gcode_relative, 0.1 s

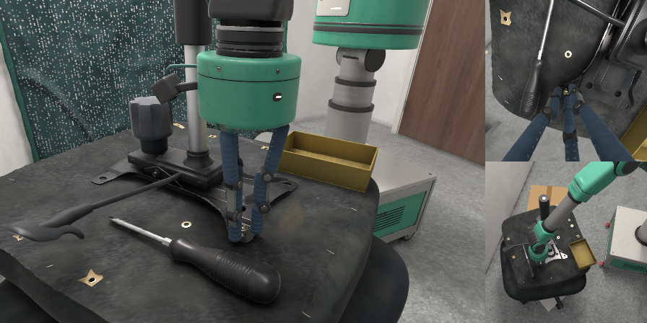R 717 538 602, 0 0 -100, 6 -100 0, 19. Camera 859 807 829, -41 -81 -43, -90 44 3

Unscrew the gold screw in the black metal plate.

G91 G1 X0.0 Y0.3 Z-0.5 A0.0 B0.0 C-11.0 S19.3
